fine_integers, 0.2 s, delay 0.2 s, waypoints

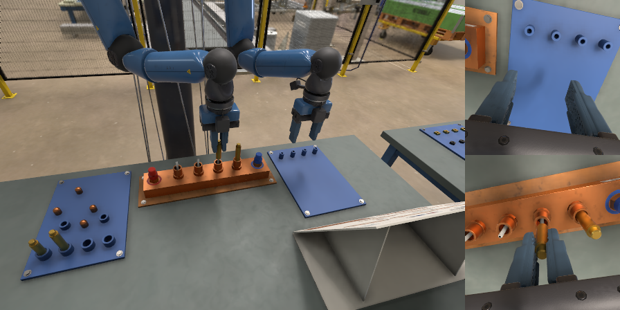R 412 97 130, 0 0 -100, -1 100 0, 15. L 407 367 124, 1 0 -100, -1 100 0, 60. Base. Camera 912 -15 539, -72 22 -65, 25 97 5
41199,9738,12963,176,-31376,-12,1542,40728,36675,12395,-186,31355,7,5995,0,0,0

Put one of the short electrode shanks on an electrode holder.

41189,9705,10616,190,-31454,-4,671,40735,36652,12401,-199,31412,36,5995,3,-4,-1
